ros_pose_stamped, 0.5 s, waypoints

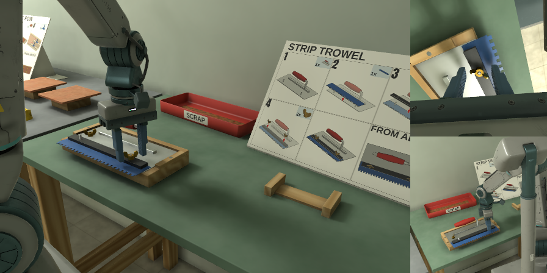R 377 131 58, 0 0 -100, -98 22 0, 42. Base. Camera -32 -436 396, 69 60 -40, 66 -75 1
pose: {position: {x: 0.3773, y: 0.1313, z: 0.0584}, orientation: {x: -0.625, y: 0.781, z: -0.001, w: 0.000}}
gripper: {position: 0.0422}
base: {forward: 0.0000, left: 0.0000, turn_left: 0.000}

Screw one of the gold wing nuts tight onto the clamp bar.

pose: {position: {x: 0.3766, y: 0.1322, z: 0.0587}, orientation: {x: -0.590, y: 0.808, z: 0.000, w: 0.000}}
gripper: {position: 0.0071}
base: {forward: 0.0002, left: 0.0000, turn_left: -0.001}
